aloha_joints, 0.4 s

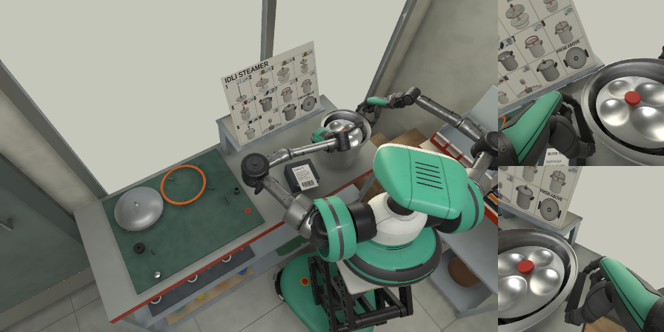R joints 95 62 -84 99 97 -53 19, 561 -185 164, -12 30 -95, 93 37 0, 52, tips 15 -1 125, 15 88 125, 6 45 63, -10 42 56, -22 42 51. L joints 100 38 -88 126 53 -93 113, 466 36 166, 11 -22 -97, -93 -38 -2, 50, tips 14 -4 124, 15 -93 126, 7 -45 63, -10 -43 56, -22 -42 51. Torso joints 232. Base. Camera -251 521 1252, 53 -12 -84, -22 -98 0
[1.737, 0.669, -1.529, 2.191, 0.920, -1.618, 1.965, 0.52, 0.014, -0.004, 0.124, 0.015, -0.093, 0.126, 0.007, -0.045, 0.063, -0.010, -0.043, 0.056, -0.022, -0.042, 0.051, 1.661, 1.088, -1.469, 1.724, 1.686, -0.924, 0.323, 0.55, 0.015, -0.001, 0.125, 0.015, 0.088, 0.125, 0.006, 0.045, 0.063, -0.010, 0.042, 0.056, -0.022, 0.042, 0.051, 0.232, 0.000, 0.000, 0.000]

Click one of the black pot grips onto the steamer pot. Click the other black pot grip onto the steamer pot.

[1.720, 0.667, -1.543, 2.186, 0.896, -1.606, 1.969, 0.36, 0.017, -0.028, 0.123, 0.016, -0.070, 0.126, 0.007, -0.045, 0.062, -0.010, -0.042, 0.056, -0.022, -0.042, 0.051, 1.642, 1.084, -1.473, 1.717, 1.680, -0.907, 0.315, 0.39, 0.016, 0.022, 0.125, 0.017, 0.066, 0.123, 0.006, 0.045, 0.063, -0.010, 0.042, 0.056, -0.021, 0.041, 0.051, 0.231, 0.000, 0.000, -0.001]
